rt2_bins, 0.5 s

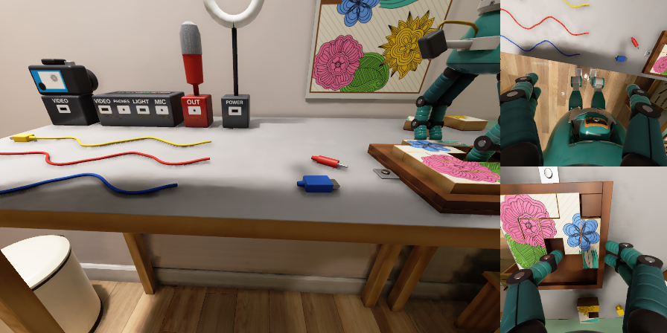R 431 -304 814, 1 0 -100, 99 -10 1, 62, tips 0 -40 146, 12 39 147, -12 39 147. L 368 49 1020, 0 0 -100, 0 -100 0, 126, tips 0 75 145, 12 -74 147, -12 -74 147. Base. Camera 183 -6 909, 89 -6 -45, -7 -100 0

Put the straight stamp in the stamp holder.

0 129 138 128 128 128 128 128 128 128 128 128 128 128 128 128 128 128 128 128 128 128 128 0 128 128 128 128 128 128 128 128 128 128 128 128
